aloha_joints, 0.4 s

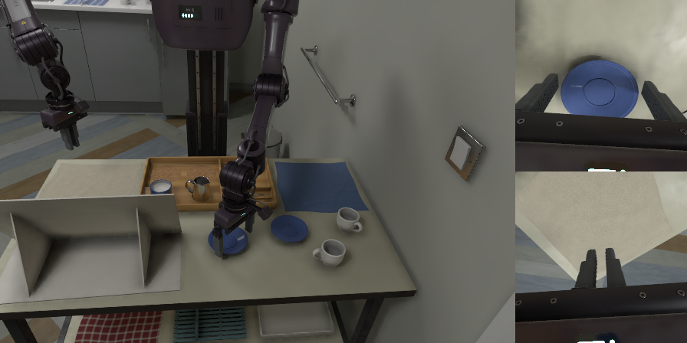R joints 90 93 -121 124 -64 -17 56, 286 -377 163, 0 0 -100, 87 -49 0, 11. L joints 24 -4 -15 57 -15 -81 -103, 545 88 31, 0 0 -100, 73 -69 0, 110. Torso joints 900. Base. Camera 1239 42 758, -81 11 -58, 8 99 7
[0.417, -0.072, -0.262, 0.999, -0.264, -1.413, -1.799, 1.00, 1.574, 1.626, -2.105, 2.165, -1.115, -0.290, 0.983, 0.10, 0.900, 0.000, 0.000, 0.000]

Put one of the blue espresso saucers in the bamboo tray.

[0.421, -0.072, -0.275, 0.967, -0.258, -1.382, -1.794, 1.00, 1.574, 1.626, -2.105, 2.165, -1.115, -0.290, 0.983, 0.10, 0.900, 0.000, 0.000, 0.000]
